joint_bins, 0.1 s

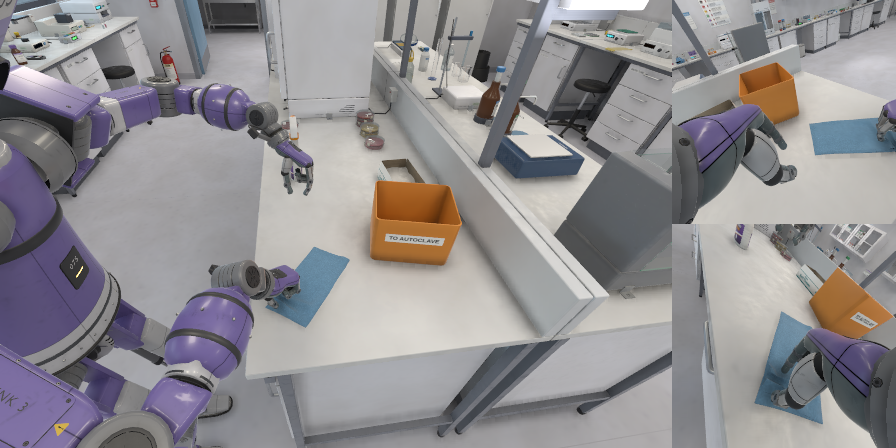R joints 69 32 -87 109 -144 54 -140, 411 24 18, 1 1 -100, 71 71 1, 18, tips 15 24 125, 15 70 126, 6 44 74, -10 40 66. L joints 72 75 -67 101 96 -46 10, 469 290 152, -9 -33 -94, -97 26 0, 16, tips 15 -25 124, 15 -69 125, 6 -43 75, -10 -40 67. Torso joints 523. Camera 474 -427 673, 11 73 -68, 99 -13 2

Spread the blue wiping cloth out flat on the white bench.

128 127 128 127 128 128 128 21 128 128 128 128 128 128 128 128 128 128 128 128 128 128 128 128 128 128 128 44 128 128 128 128 128 128 128 128 128 128 128 128 128
